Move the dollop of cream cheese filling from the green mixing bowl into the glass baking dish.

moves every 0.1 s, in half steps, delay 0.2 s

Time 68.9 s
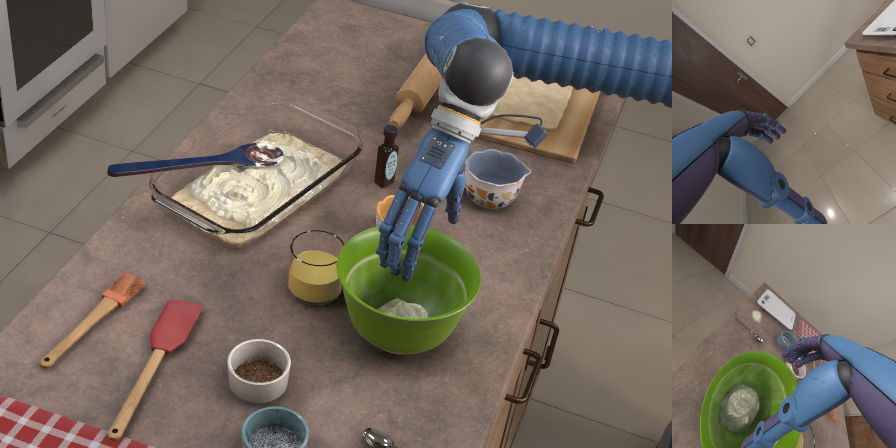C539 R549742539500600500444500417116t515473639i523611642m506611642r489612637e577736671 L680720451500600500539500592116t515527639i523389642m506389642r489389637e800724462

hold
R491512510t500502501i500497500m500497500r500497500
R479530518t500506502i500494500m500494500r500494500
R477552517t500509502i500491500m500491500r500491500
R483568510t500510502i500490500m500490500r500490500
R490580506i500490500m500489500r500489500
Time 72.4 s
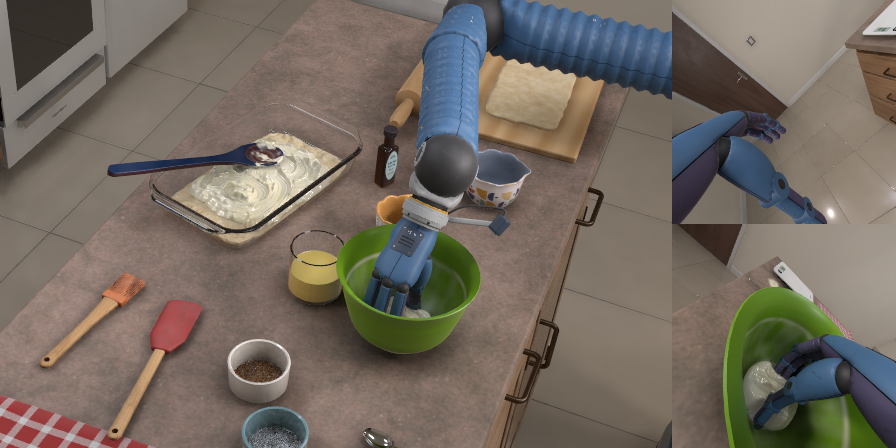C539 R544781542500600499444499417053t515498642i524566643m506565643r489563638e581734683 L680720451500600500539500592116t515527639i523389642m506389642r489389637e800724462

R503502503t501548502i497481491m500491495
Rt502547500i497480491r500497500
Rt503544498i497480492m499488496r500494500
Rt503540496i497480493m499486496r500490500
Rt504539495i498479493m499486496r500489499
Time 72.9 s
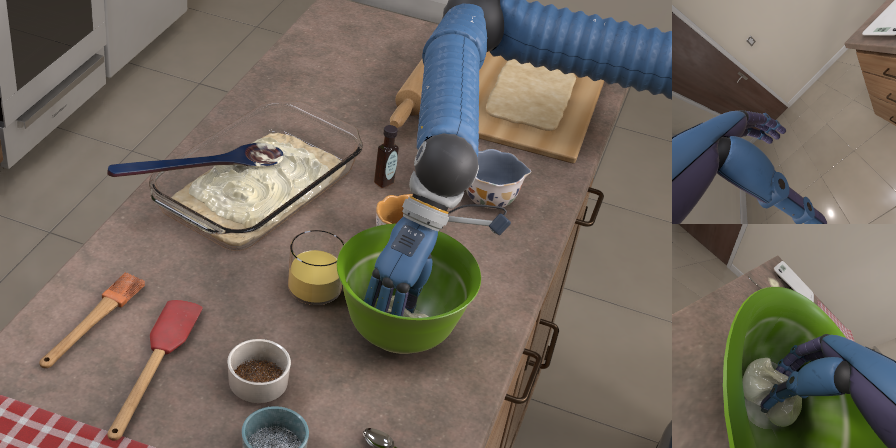C539 R545781542500600500444500417023t514520645i522557639m506559640r489563638e581734683 L680720451500600500539500592116t515527639i523389642m506389642r489389637e800724462

Rt504538494i498479492m500487496r501492496
R502490500t503538494i497478491m500486496r501491496
R501468502t503535495i496478491m500486496
R503440503t502526497i497480493m499487496r500496498
R506414501t502517499i497483495m499489497r500497499
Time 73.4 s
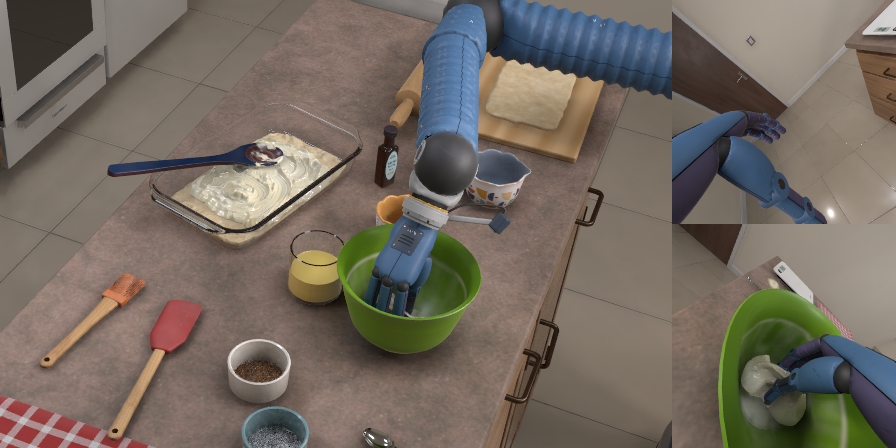C539 R544780542500600500444500417010t514528645i522553642m506553642r490556638e581734683 L680720451500600500539500592116t515527639i523389642m506389642r489389637e800724462

R508400502t501511499i495487496m500490497r500497499
R506396499t501507500i497489497m500491498r500498499
R500398502t501505500i499491497m500493498
R490406508t501505500i499492497r500499500
R481422518t500504500i498494497r500500501
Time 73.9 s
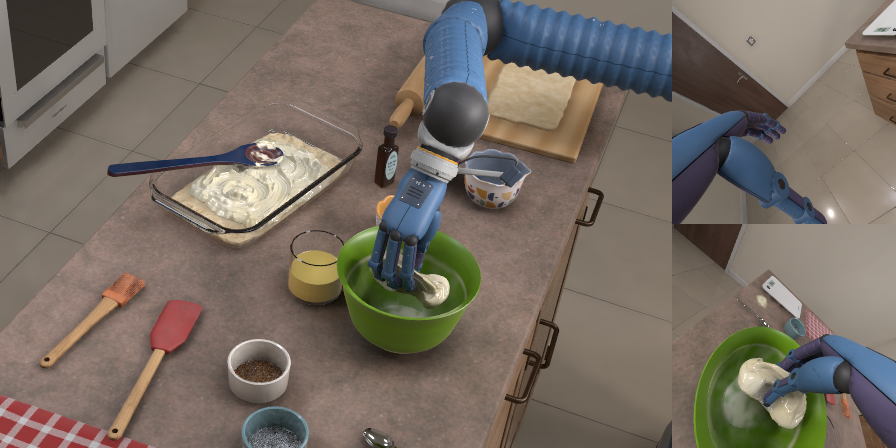C539 R545758542500600499444500417010t515524645i524549644m506549644r489555637e580734680 L681720451500600500539500592116t515527639i523389642m506389642r489389637e800724462

R477440525t500504500i498494498m500495497
R484462523t500503500i498495498r500499500
R493482511i499495498
R501492502t500503500
hold
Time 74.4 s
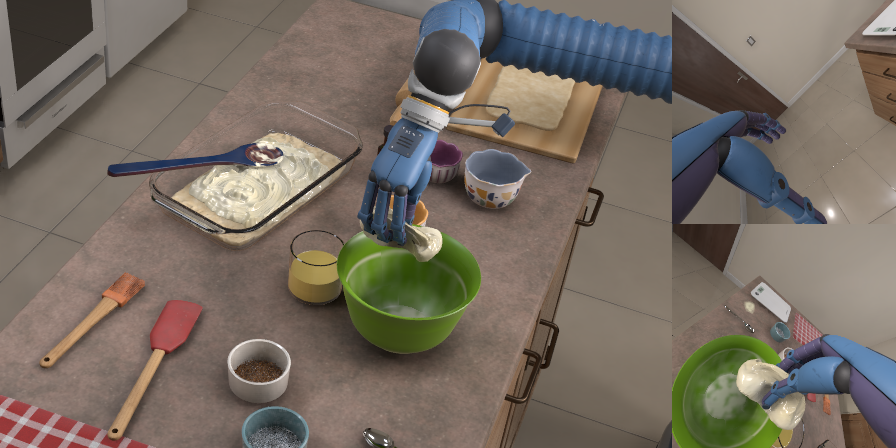C539 R540743546500600499444500417012t515521644i524549644m506549644r489554638e579734678 L680720451500600500539500592116t515527639i523389642m506389642r489389637e800724462

hold
R482496522i499496498m500496498
R460496548
R442496568t500503500
R434498577e516486543 L503496503
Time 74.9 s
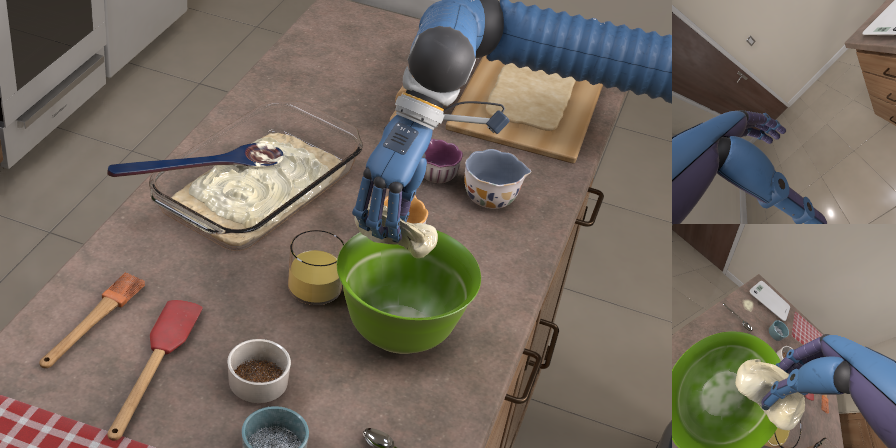C539 R537743549500600500444500417013t515521644i524549644m506549644r489554638e580734679 L680720451500600500539500592116t515527639i523389642m506389642r489389637e800724462

R431502580e515492541
R430506578
R429504573
R431506572
R431504574 L506498501
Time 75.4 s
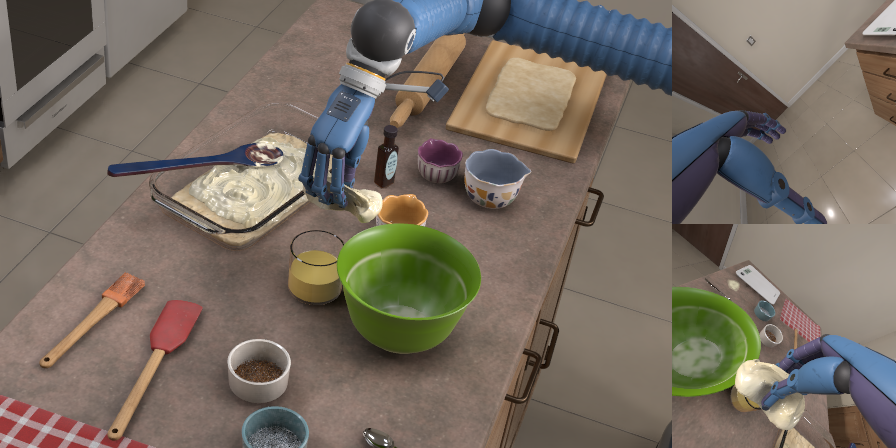C539 R518745569500600499444500417014t514520644i524549644m506549644r489554638e584730691 L680720451500600500539500592116t515527639i523389642m506389642r489389637e800724462

R429504579
R432510578 L504496501
R436520577
R435534573
R434546566
